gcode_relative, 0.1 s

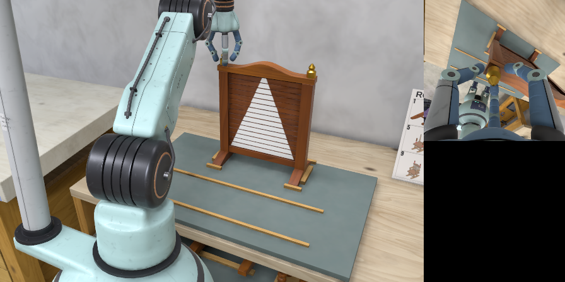R 639 131 384, 0 1 -100, -4 -100 -1, 42, tips 0 -29 147, 25 14 147, -25 15 147. Base. Camera -459 -393 787, 77 40 -50, 45 -89 -3

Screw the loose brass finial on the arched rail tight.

G91 G1 X0.3 Y-0.2 Z0.2 A-0.1 B-0.3 C11.6 S42.1
